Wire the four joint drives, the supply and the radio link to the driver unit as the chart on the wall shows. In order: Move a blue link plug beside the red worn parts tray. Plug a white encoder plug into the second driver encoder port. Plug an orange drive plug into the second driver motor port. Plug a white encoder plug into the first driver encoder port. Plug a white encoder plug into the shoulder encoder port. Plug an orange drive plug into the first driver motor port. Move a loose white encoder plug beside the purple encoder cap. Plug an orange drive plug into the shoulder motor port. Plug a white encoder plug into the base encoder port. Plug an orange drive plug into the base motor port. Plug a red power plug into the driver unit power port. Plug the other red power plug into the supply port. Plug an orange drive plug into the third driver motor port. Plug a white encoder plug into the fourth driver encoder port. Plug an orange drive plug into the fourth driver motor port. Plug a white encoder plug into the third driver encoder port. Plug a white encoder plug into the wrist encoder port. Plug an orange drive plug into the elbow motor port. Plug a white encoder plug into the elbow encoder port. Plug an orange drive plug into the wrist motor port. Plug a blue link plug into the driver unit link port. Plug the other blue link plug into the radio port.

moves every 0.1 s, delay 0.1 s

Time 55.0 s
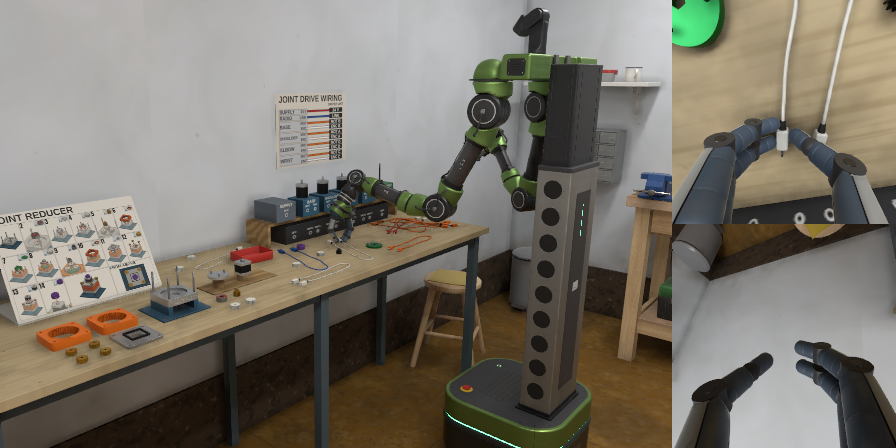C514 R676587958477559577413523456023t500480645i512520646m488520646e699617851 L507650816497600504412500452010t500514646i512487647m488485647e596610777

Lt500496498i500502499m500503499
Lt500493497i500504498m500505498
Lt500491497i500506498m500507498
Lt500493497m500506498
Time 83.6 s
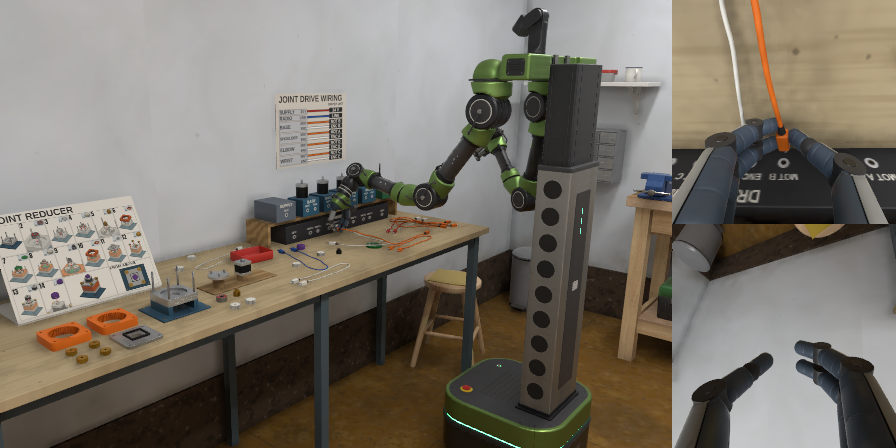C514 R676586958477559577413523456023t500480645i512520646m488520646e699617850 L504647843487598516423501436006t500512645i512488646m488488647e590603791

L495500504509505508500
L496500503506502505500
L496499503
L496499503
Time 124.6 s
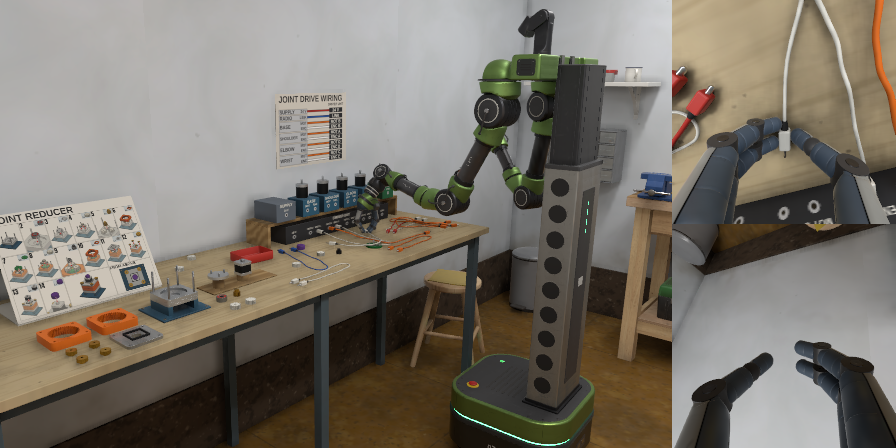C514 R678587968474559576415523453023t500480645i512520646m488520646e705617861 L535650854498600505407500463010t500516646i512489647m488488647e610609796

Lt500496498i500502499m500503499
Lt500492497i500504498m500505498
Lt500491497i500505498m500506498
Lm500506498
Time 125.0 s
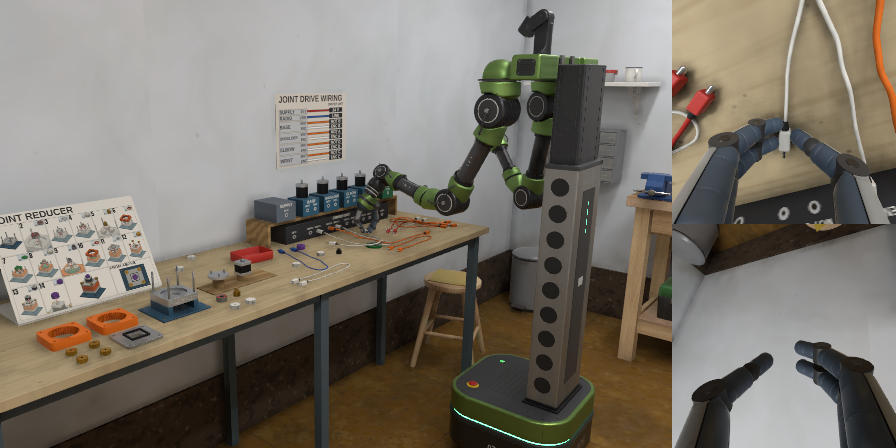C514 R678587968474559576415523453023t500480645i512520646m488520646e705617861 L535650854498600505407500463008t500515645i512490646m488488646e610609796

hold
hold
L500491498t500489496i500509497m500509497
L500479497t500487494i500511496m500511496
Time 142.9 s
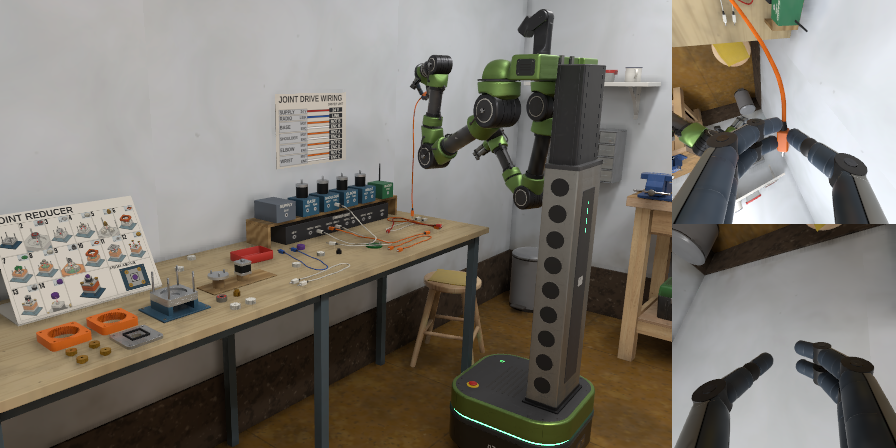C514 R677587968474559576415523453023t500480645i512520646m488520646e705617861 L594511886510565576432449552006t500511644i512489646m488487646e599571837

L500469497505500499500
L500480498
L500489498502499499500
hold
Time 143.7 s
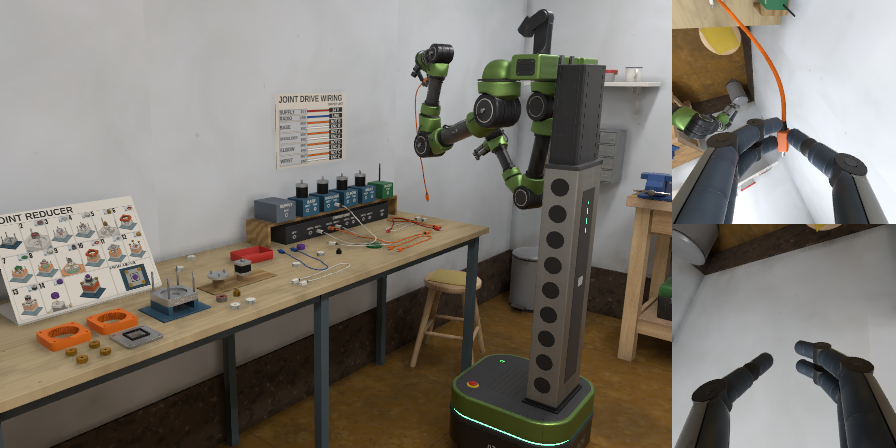C514 R677587968474559576415523453023t500480645i512520646m488520646e705617861 L594500886510560579430447549006t500511644i512489646m488487647e596561841

hold
hold
hold
hold
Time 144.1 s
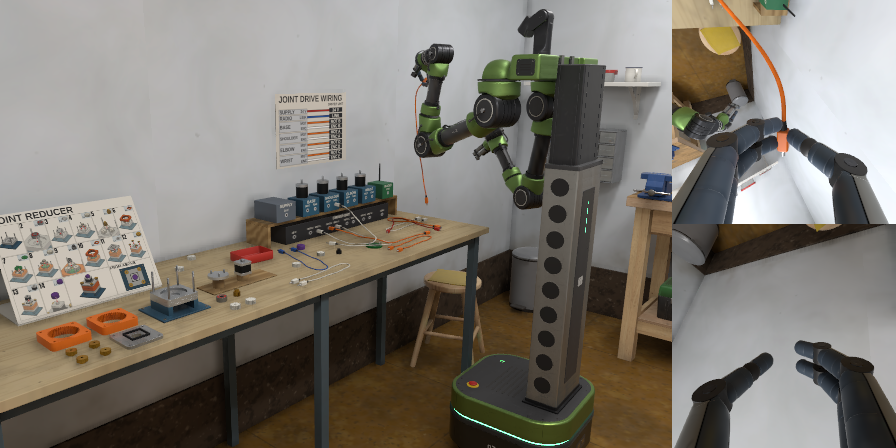C514 R677587968474559576415523453023t500480645i512520646m488520646e705617861 L594500886510560579430447549006t500511644i512489646m488487647e596561841

hold
hold
hold
hold
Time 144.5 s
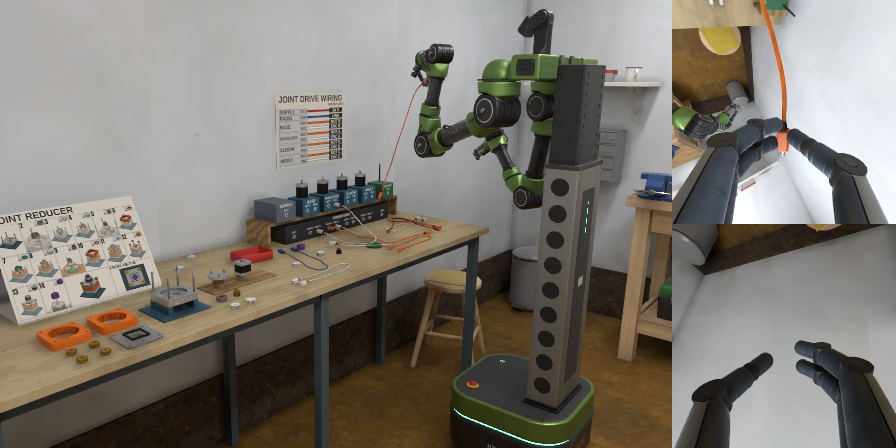C514 R677587968474559576415523453023t500480645i512520646m488520646e705617861 L594500886510560579430447549006t500511644i512489646m488487647e596561841

hold
hold
hold
hold
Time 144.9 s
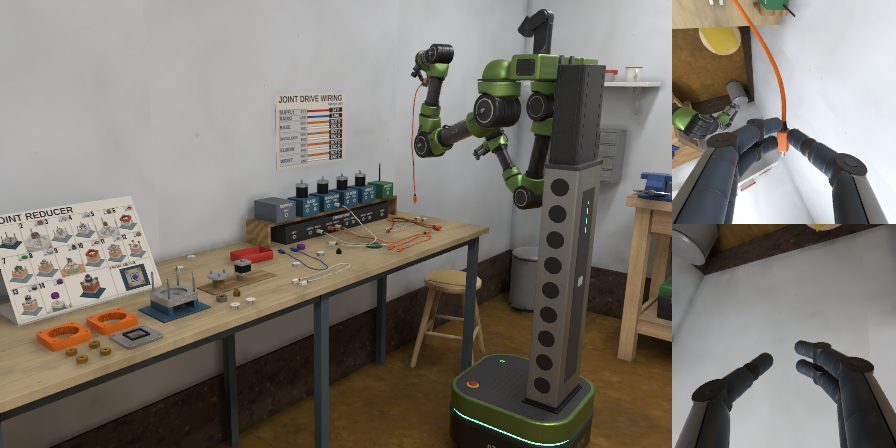C514 R677587968474559576415523453023t500480645i512520646m488520646e705617861 L594500886510560579430447549006t500511644i512489646m488487646e596561841

hold
hold
hold
hold
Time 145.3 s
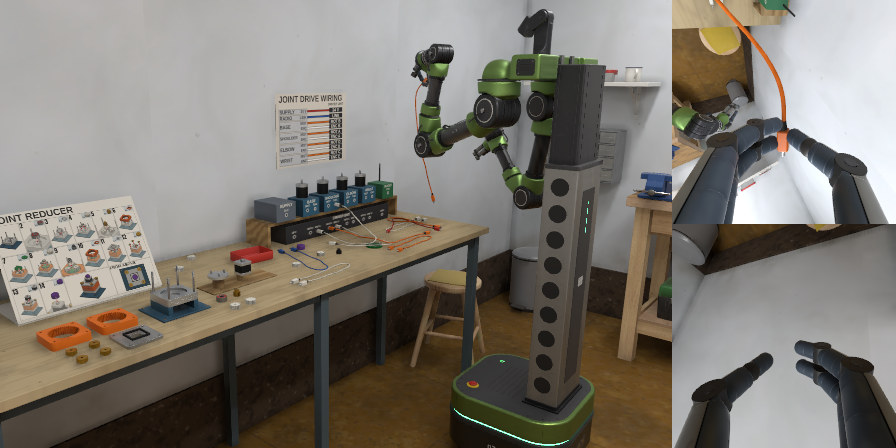C514 R677587968474559576415523453023t500480645i512520646m488520646e705617861 L594500886510560579430447549006t500511644i512489646m488487647e596561841

hold
hold
hold
hold
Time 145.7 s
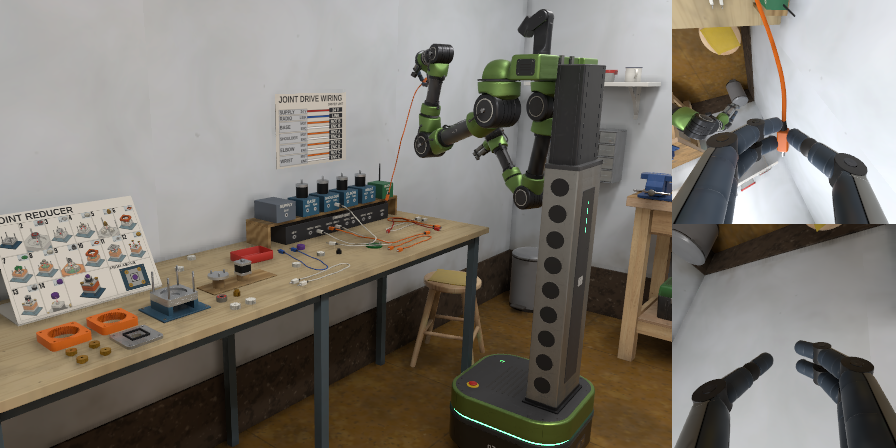C514 R677587968474559576415523453023t500480645i512520646m488520646e705617861 L594500886510560579430447549006t500511644i512489646m488487647e596561841

hold
hold
hold
hold
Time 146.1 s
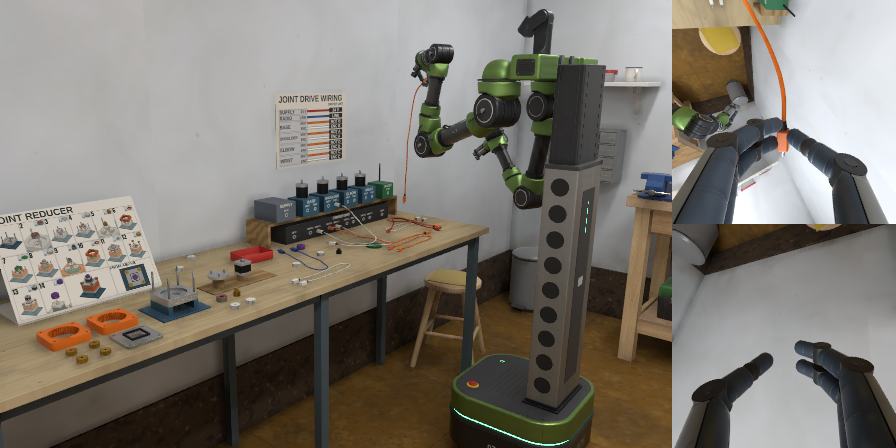C514 R677587968474559576415523453023t500480645i512520646m488520646e705617861 L594500886510560579430447549006t500511644i512489646m488487646e596561841

hold
hold
hold
hold
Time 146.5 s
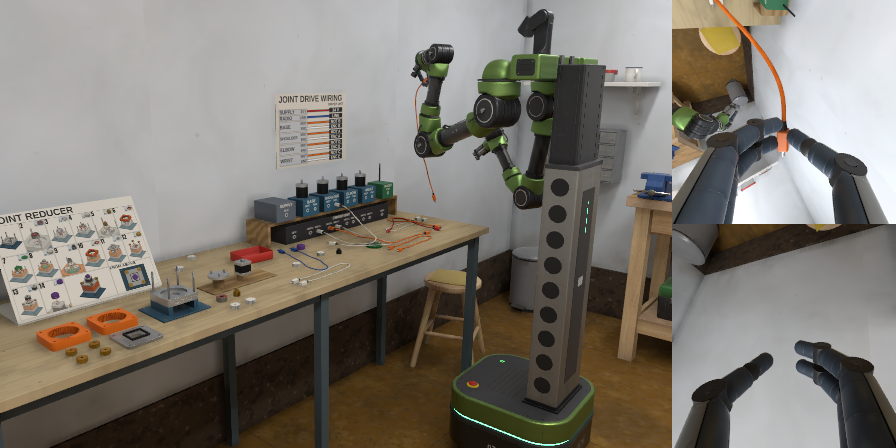C514 R677587968474559576415523453023t500480645i512520646m488520646e705617861 L594500886510560579430447549006t500511644i512489646m488487646e596561841

hold
hold
hold
hold
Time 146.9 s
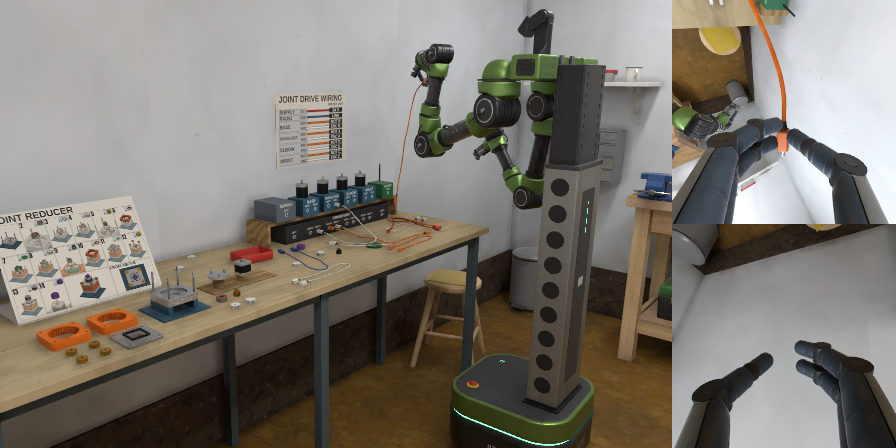C514 R677587968474559576415523453023t500480645i512520646m488520646e705617861 L594500886510560579430447549006t500511644i512489646m488487647e596561841

hold
hold
hold
hold
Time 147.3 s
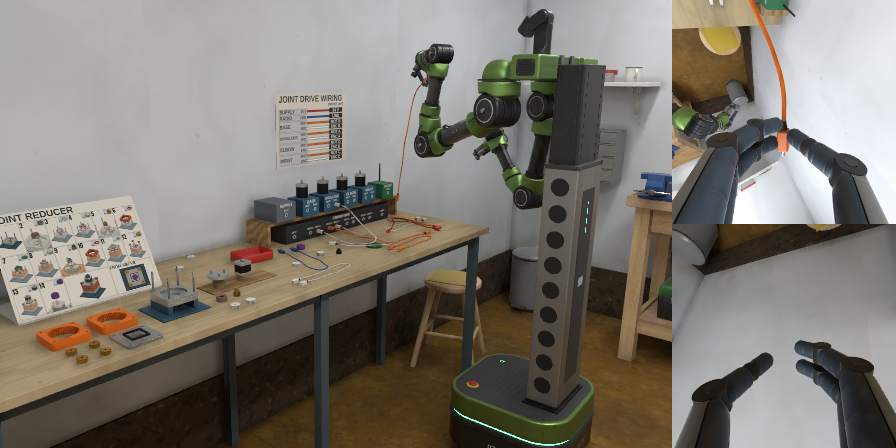C514 R677587968474559576415523453023t500480645i512520646m488520646e705617861 L594500886510560579430447549006t500511644i512489646m488487647e596561841

hold
hold
hold
hold
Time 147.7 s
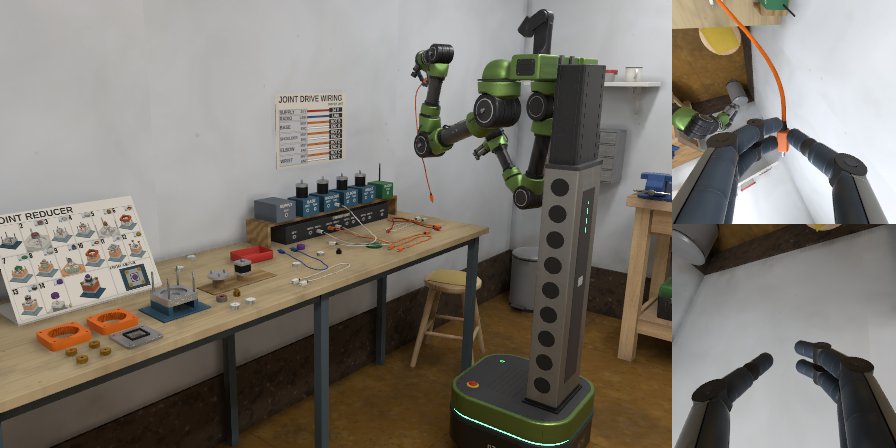C514 R677587968474559576415523453023t500480645i512520646m488520646e705617861 L594500886510560579430447549006t500511644i512489646m488487646e596561841

hold
hold
hold
hold
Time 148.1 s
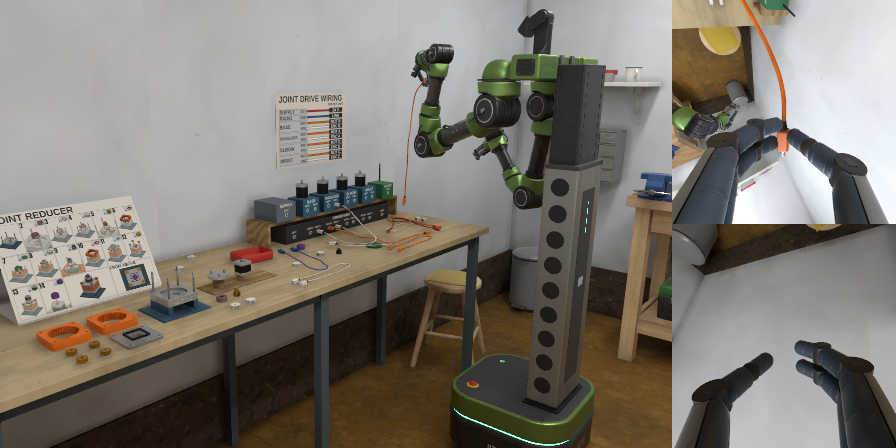C514 R677587968474559576415523453023t500480645i512520646m488520646e705617861 L594500886510560579430447549006t500511644i512489646m488487646e596561841

hold
hold
hold
hold
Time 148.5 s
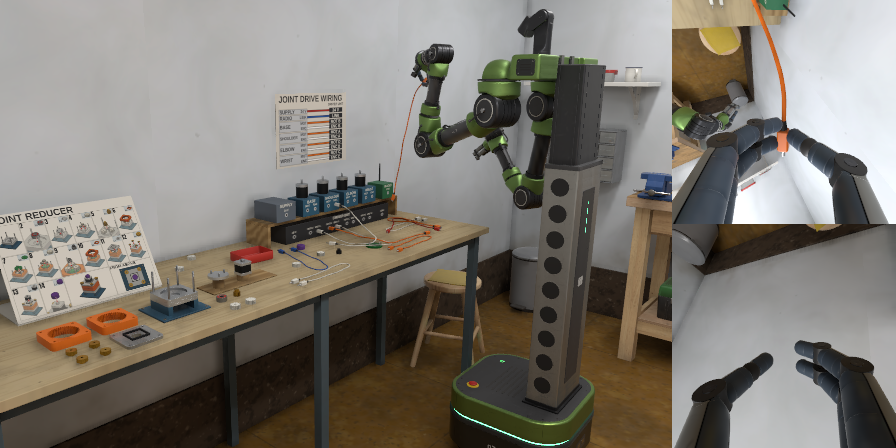C514 R677587968474559576415523453023t500480645i512520646m488520646e705617861 L594500886510560579430447549006t500511644i512489646m488487647e596561841

hold
hold
hold
hold
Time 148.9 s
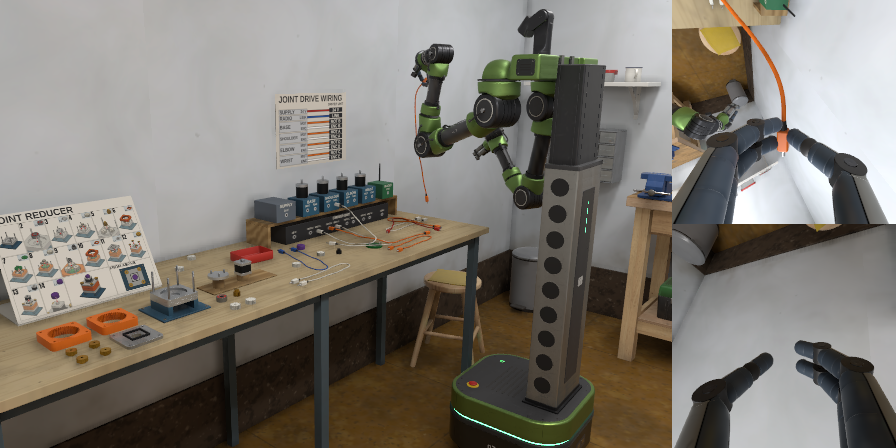C514 R677587968474559576415523453023t500480645i512520646m488520646e705617861 L594500886510560579430447549006t500511644i512489646m488487646e596561841

hold
hold
hold
hold
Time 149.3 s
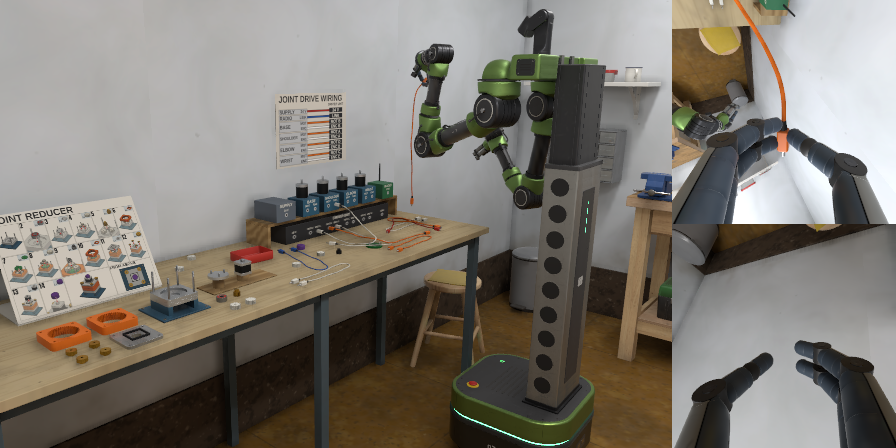C514 R677587968474559576415523453023t500480645i512520646m488520646e705617861 L594500886510560579430447549006t500511644i512489646m488487646e596561841

hold
hold
hold
hold
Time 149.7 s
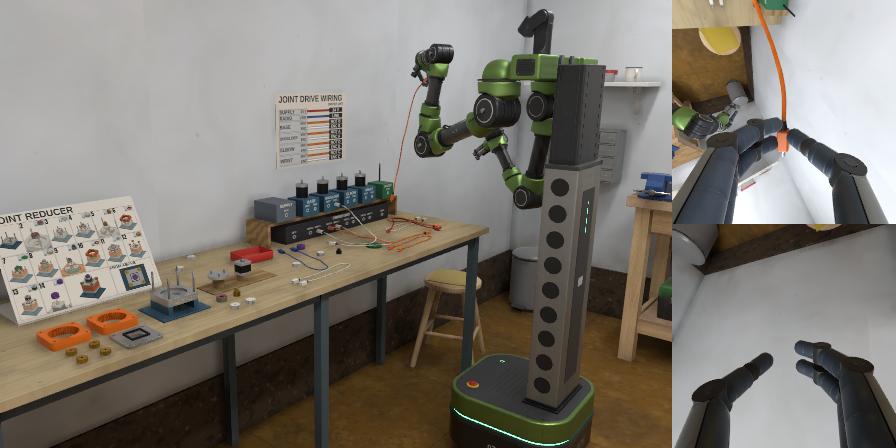C514 R677587968474559576415523453023t500480645i512520646m488520646e705617861 L594500886510560579430447549006t500511644i512489646m488487646e596561841

hold
hold
hold
hold
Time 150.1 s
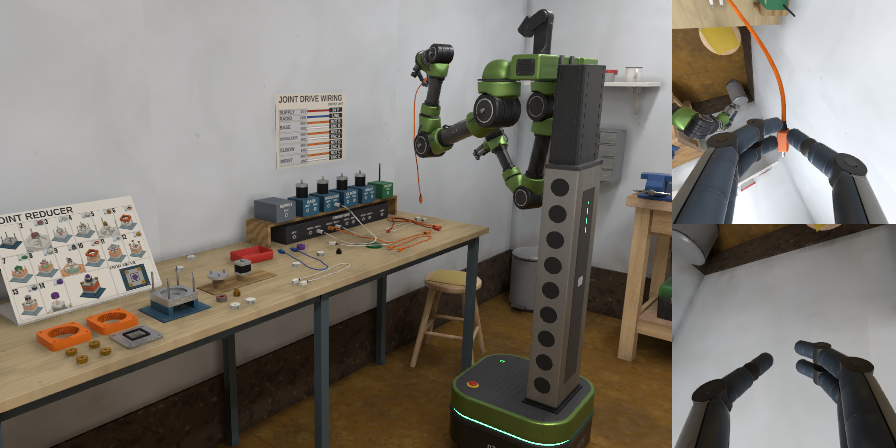C514 R677587968474559576415523453023t500480645i512520646m488520646e705617861 L594500886510560579430447549006t500511644i512489646m488487646e596561841

hold
hold
hold
hold
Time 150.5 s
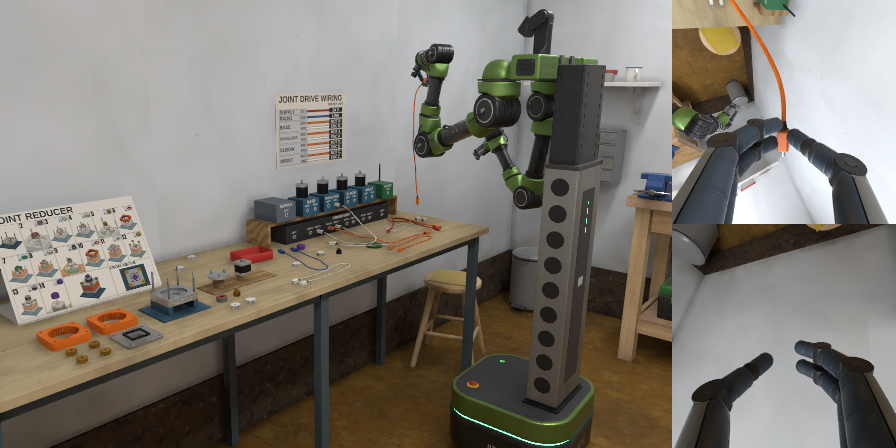C514 R677587968474559576415523453023t500480645i512520646m488520646e705617861 L594500886510560579430447549006t500511644i512489646m488487646e596561841

hold
hold
hold
hold
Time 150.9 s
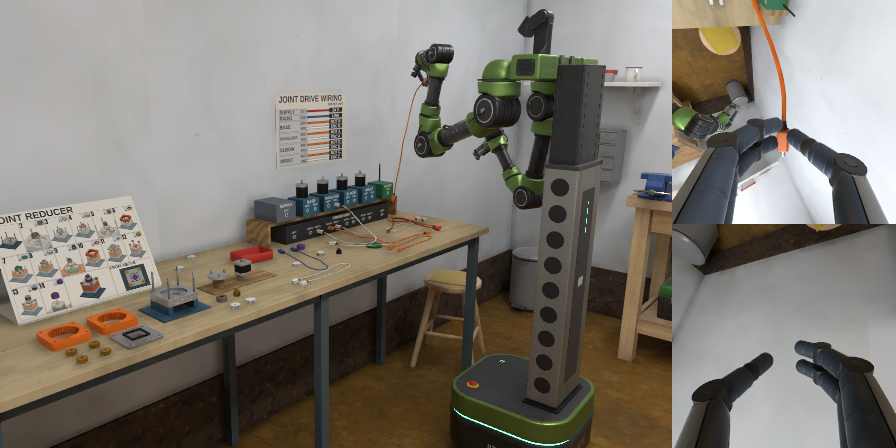C514 R677587968474559576415523453023t500480645i512520646m488520646e705617861 L594500886510560579430447549006t500511644i512489646m488487646e596561841

hold
hold
hold
hold
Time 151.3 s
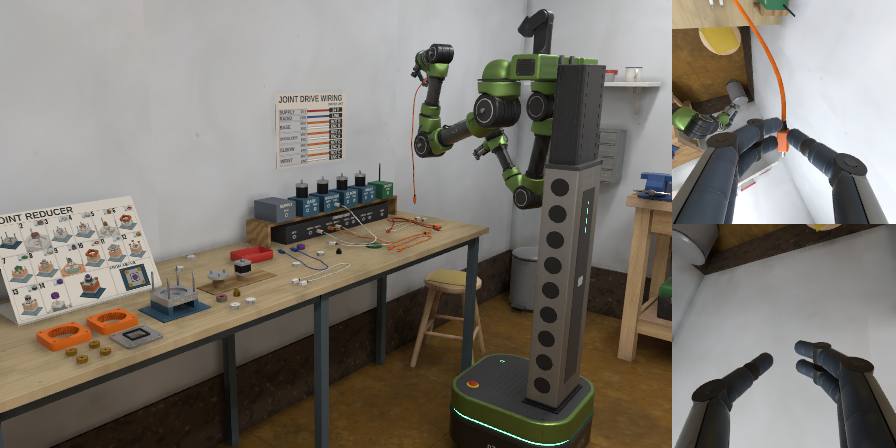C514 R677587968474559576415523453023t500480645i512520646m488520646e705617861 L594500886510560579430447549006t500511644i512489646m488487646e596561841

hold
hold
hold
hold
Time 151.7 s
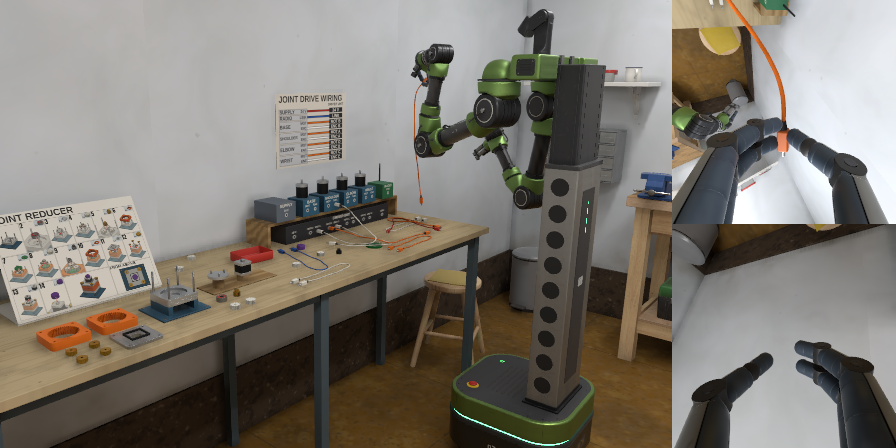C514 R677587968474559576415523453023t500480645i512520646m488520646e705617861 L594500886510560579430447549006t500511644i512489646m488487646e596561841

hold
hold
hold
hold
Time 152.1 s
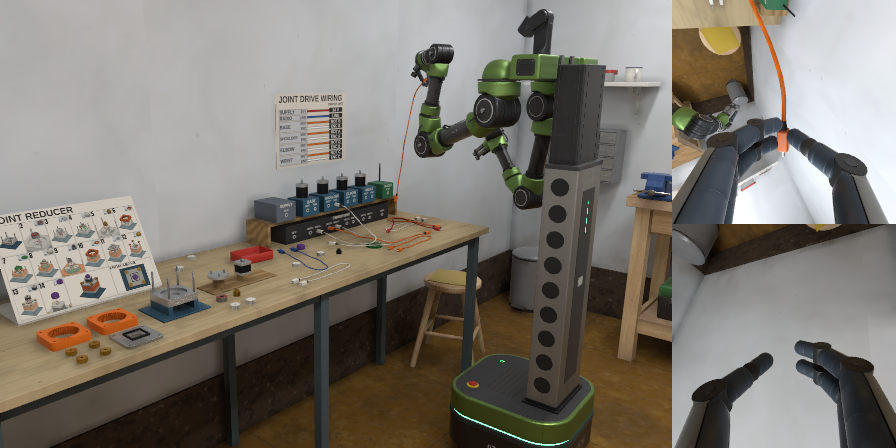C514 R677587968474559576415523453023t500480645i512520646m488520646e705617861 L594500886510560579430447549006t500511644i512490646m488487646e596561841

hold
hold
hold
hold
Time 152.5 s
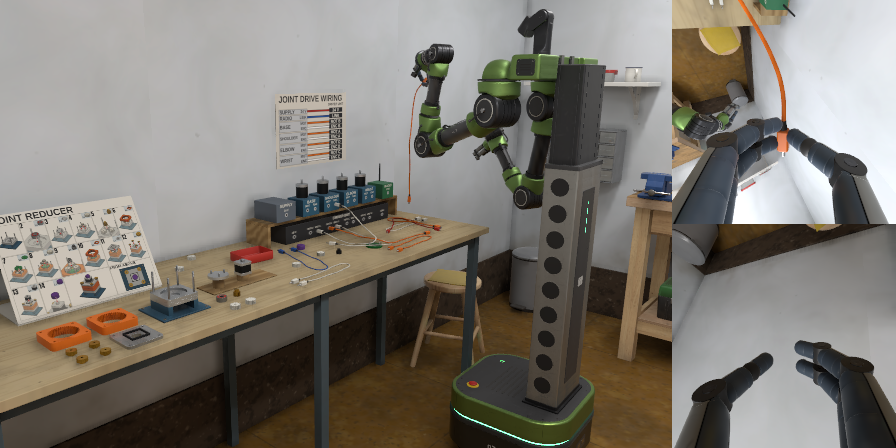C514 R677587968474559576415523453023t500480645i512520646m488520646e705617861 L594500886510560579430447549006t500511644i512489646m488487646e596561841

hold
hold
hold
hold
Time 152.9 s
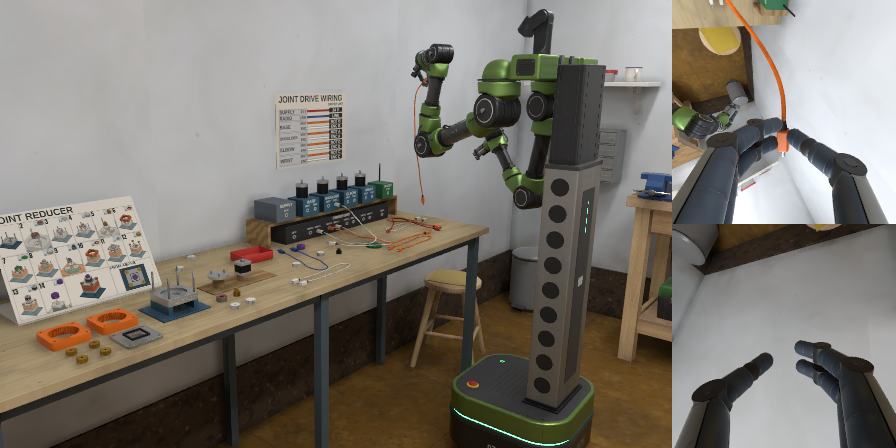C514 R677587968474559576415523453023t500480645i512520646m488520646e705617861 L594500886510560579430447549006t500511644i512489646m488487646e596561841

hold
hold
hold
hold
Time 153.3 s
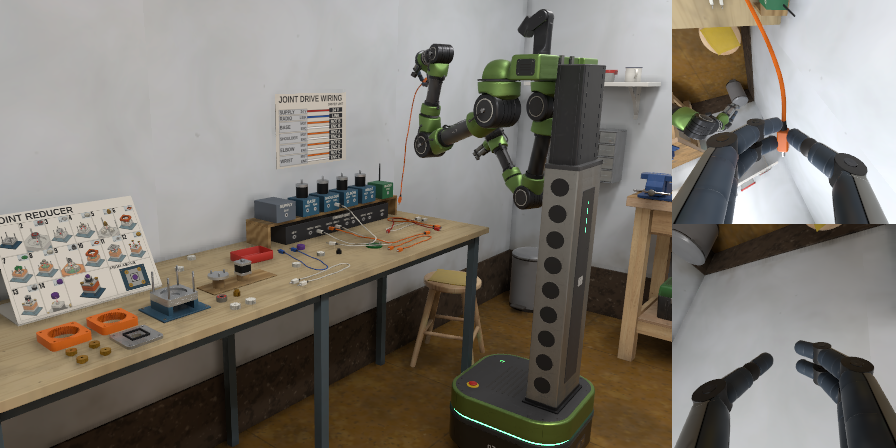C514 R677587968474559576415523453023t500480645i512520646m488520646e705617861 L594500886510560579430447549006t500511644i512489646m488487646e596561841

hold
hold
hold
hold
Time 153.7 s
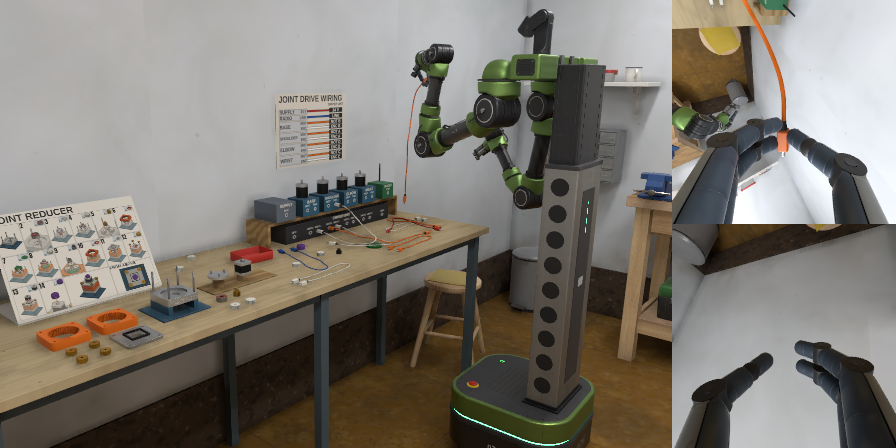C514 R677587968474559576415523453023t500480645i512520646m488520646e705617861 L594500886510560579430447549006t500511644i512489646m488487646e596561841

hold
hold
hold
hold
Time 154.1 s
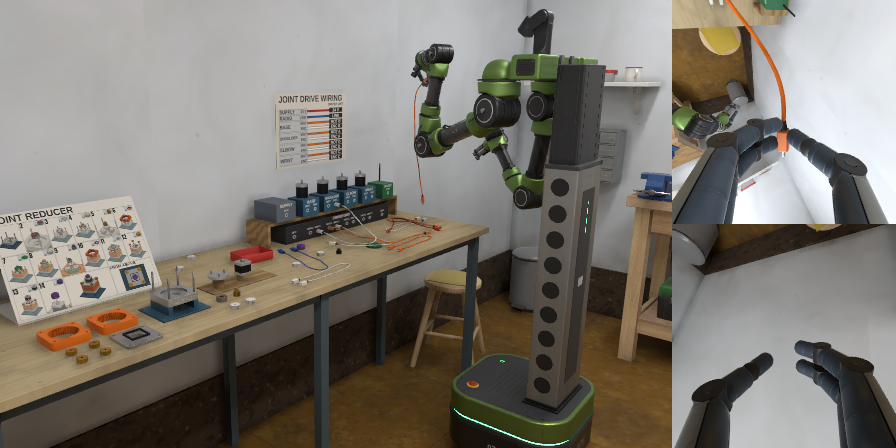C514 R677587968474559576415523453023t500480645i512520646m488520646e705617861 L594500886510560579430447549006t500511644i512489646m488487646e596561841

hold
hold
hold
hold
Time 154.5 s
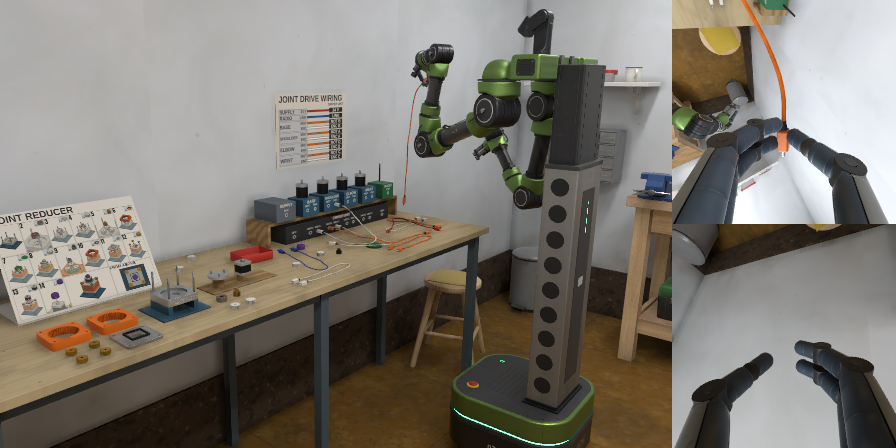C514 R677587968474559576415523453023t500480645i512520646m488520646e705617861 L594500886510560579430447549006t500511644i512489646m488487646e596561841

hold
hold
hold
hold
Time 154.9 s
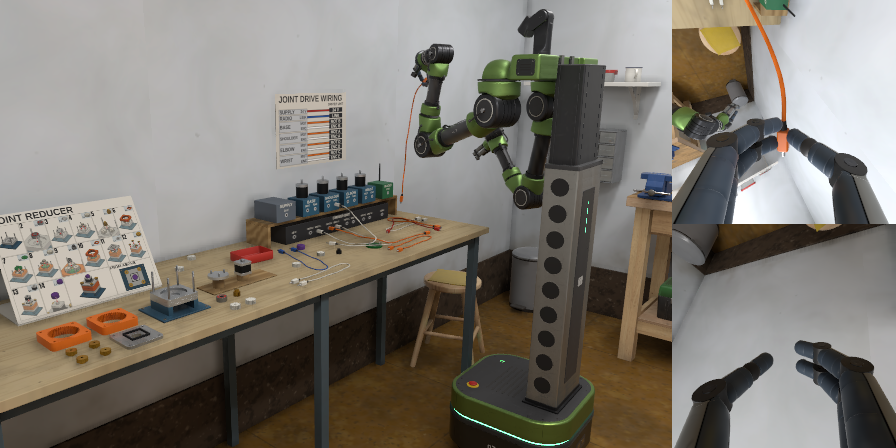C514 R677587968474559576415523453023t500480645i512520646m488520646e705617861 L594500886510560579430447549006t500511644i512489646m488487646e596561841

hold
hold
hold
hold
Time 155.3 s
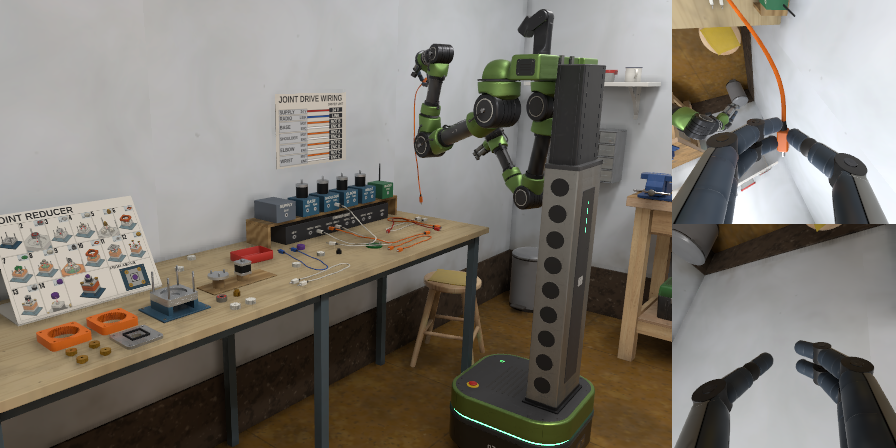C514 R677587968474559576415523453023t500480645i512520646m488520646e705617861 L594500886510560579430447549006t500511644i512489646m488487646e596561841

hold
hold
hold
hold
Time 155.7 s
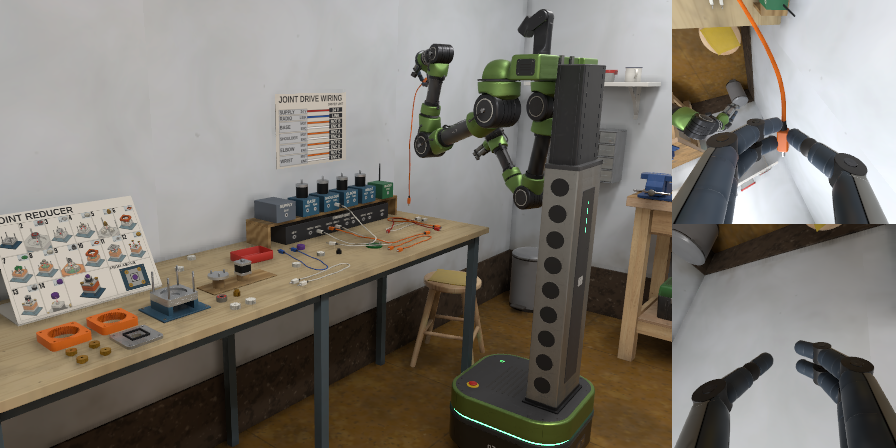C514 R677587968474559576415523453023t500480645i512520646m488520646e705617861 L594500886510560579430447549006t500511644i512489646m488487646e596561841

hold
hold
hold
hold
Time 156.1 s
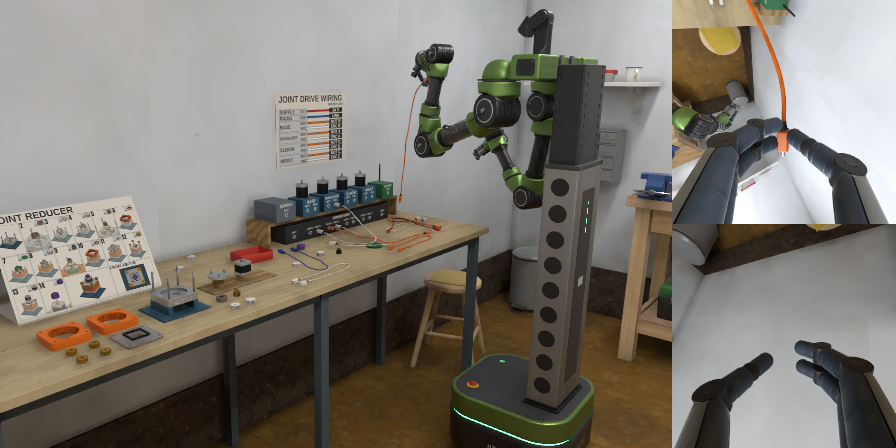C514 R677587968474559576415523453023t500480645i512520646m488520646e705617861 L594500886510560579430447549006t500511644i512489646m488487646e596561841

hold
hold
hold
hold
